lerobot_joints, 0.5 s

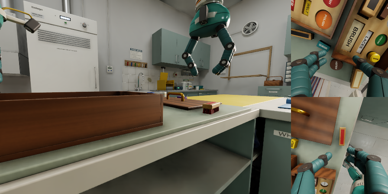R joints 128 80 -72 112 -68 99 24, 455 -211 987, 0 0 -100, -77 -64 0, 37, tips 0 -28 146, 12 26 146, -12 26 146. L joints 113 87 -58 119 -70 101 -74, 431 253 963, 0 0 -100, -72 -69 0, 65, tips 0 42 145, 12 -40 146, -12 -41 146. Torso joints 353. Base. Camera 182 -13 939, 99 -14 -9, -14 -99 0
{"right_j1.pos": 128.2, "right_j2.pos": 79.8, "right_j3.pos": -71.8, "right_j4.pos": 112.0, "right_j5.pos": -67.5, "right_j6.pos": 99.5, "right_j7.pos": 23.9, "right_grip.pos": 29, "right_thumb_x.pos": 0.0, "right_thumb_y.pos": -27.6, "right_thumb_z.pos": 145.7, "right_index_x.pos": 11.5, "right_index_y.pos": 26.4, "right_index_z.pos": 146.4, "right_middle_x.pos": -11.5, "right_middle_y.pos": 25.9, "right_middle_z.pos": 146.2, "left_j1.pos": 113.5, "left_j2.pos": 87.2, "left_j3.pos": -58.2, "left_j4.pos": 118.9, "left_j5.pos": -69.6, "left_j6.pos": 101.3, "left_j7.pos": -74.4, "left_grip.pos": 52, "left_thumb_x.pos": 0.0, "left_thumb_y.pos": 42.0, "left_thumb_z.pos": 145.4, "left_index_x.pos": 11.5, "left_index_y.pos": -40.4, "left_index_z.pos": 146.2, "left_middle_x.pos": -11.5, "left_middle_y.pos": -40.6, "left_middle_z.pos": 146.4, "t1.pos": 353.2, "forward.pos": 0.0, "left.pos": 0.0, "turn_left.pos": 0.0}

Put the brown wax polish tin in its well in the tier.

{"right_j1.pos": 128.2, "right_j2.pos": 79.7, "right_j3.pos": -71.8, "right_j4.pos": 112.0, "right_j5.pos": -67.6, "right_j6.pos": 99.5, "right_j7.pos": 23.8, "right_grip.pos": 29, "right_thumb_x.pos": 0.0, "right_thumb_y.pos": -27.4, "right_thumb_z.pos": 145.7, "right_index_x.pos": 11.5, "right_index_y.pos": 25.7, "right_index_z.pos": 146.3, "right_middle_x.pos": -11.5, "right_middle_y.pos": 26.0, "right_middle_z.pos": 146.1, "left_j1.pos": 105.9, "left_j2.pos": 102.5, "left_j3.pos": -56.6, "left_j4.pos": 127.5, "left_j5.pos": -67.9, "left_j6.pos": 95.2, "left_j7.pos": -86.2, "left_grip.pos": 52, "left_thumb_x.pos": 0.0, "left_thumb_y.pos": 42.5, "left_thumb_z.pos": 145.4, "left_index_x.pos": 11.5, "left_index_y.pos": -40.7, "left_index_z.pos": 146.2, "left_middle_x.pos": -11.5, "left_middle_y.pos": -41.3, "left_middle_z.pos": 146.4, "t1.pos": 353.2, "forward.pos": 0.1, "left.pos": 0.0, "turn_left.pos": 0.0}
